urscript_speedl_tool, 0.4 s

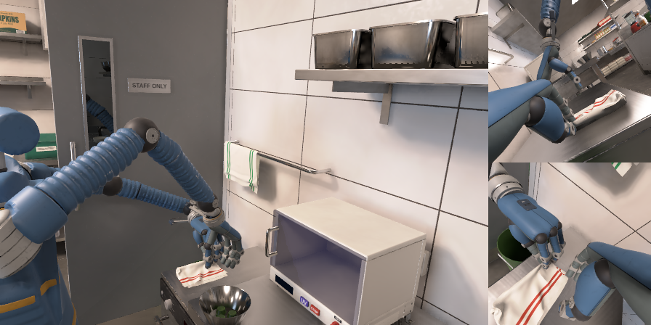R -85 769 1338, -16 98 -14, 70 21 68, 70, tips 26 27 198, 37 123 199, 7 123 200, -22 123 194. L -124 822 1454, 31 85 -43, -49 53 69, 0, tips 27 -64 198, 37 -87 201, 7 -83 199, -22 -81 194. Camera 859, 1 23 97, 100 -4 0

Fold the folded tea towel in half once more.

speedl(in_tool([0.007, 0.046, 0.000, -0.01, 0.04, 0.22]), a=5) # right
rq_move(139) # right
set_thumb([0.000, 0.000, 0.000]) # right
set_index([0.000, 0.000, 0.000]) # right
set_middle([0.000, 0.000, 0.000]) # right
set_ring([0.000, 0.000, 0.000]) # right
speedl(in_tool([0.000, 0.001, 0.000, 0.00, 0.00, 0.00]), a=5) # left
rq_move(255) # left
set_thumb([0.000, 0.000, 0.000]) # left
set_index([0.000, 0.000, 0.000]) # left
set_middle([0.000, 0.000, 0.000]) # left
set_ring([0.000, 0.000, 0.000]) # left
